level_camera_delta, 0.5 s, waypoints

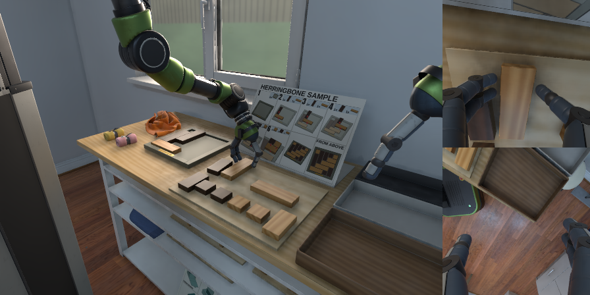R 297 199 344, 0 100 0, 100 0 -6, 126, tips 0 -75 146, 12 74 147, -12 74 147. L 85 453 872, 0 100 0, 75 0 -66, 54, tips 0 36 145, 12 -35 147, -12 -35 147. Base. Camera 1269, 0 42 91, 100 1 0

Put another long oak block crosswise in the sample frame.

R500500500 L500507500500500500498t500498500i500502500m500502500 B500500500
